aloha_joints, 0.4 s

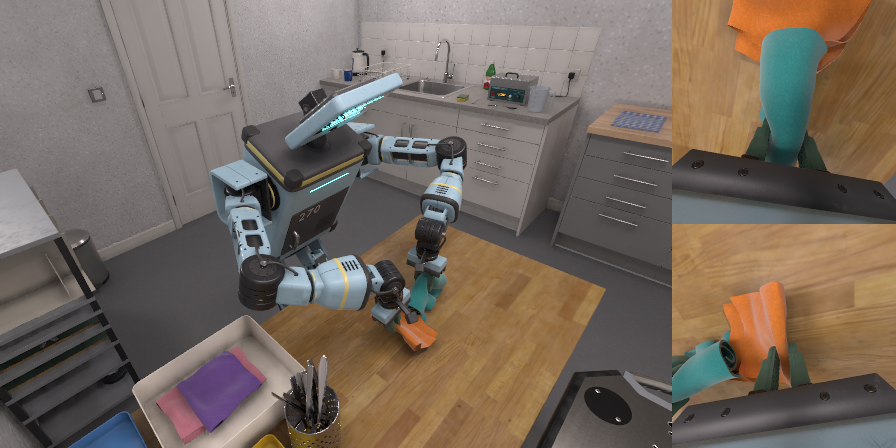R joints 111 33 -101 97 89 -67 64, 507 -106 839, 0 21 -98, -1 -98 -21, 14. L joints 123 23 -116 101 92 -66 -10, 476 92 839, 0 0 -100, -100 -8 0, 32. Torso joints 413. Base. Camera 917 -710 1651, -61 58 -54, 71 70 -4
[2.147, 0.397, -2.026, 1.755, 1.614, -1.154, -0.172, 0.29, 1.935, 0.573, -1.758, 1.693, 1.561, -1.161, 1.117, 0.13, 0.413, 0.000, 0.000, 0.000]

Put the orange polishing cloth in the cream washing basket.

[2.150, 0.398, -2.024, 1.764, 1.613, -1.156, -0.164, 0.29, 1.938, 0.580, -1.758, 1.706, 1.560, -1.163, 1.124, 0.10, 0.413, 0.000, 0.000, 0.000]
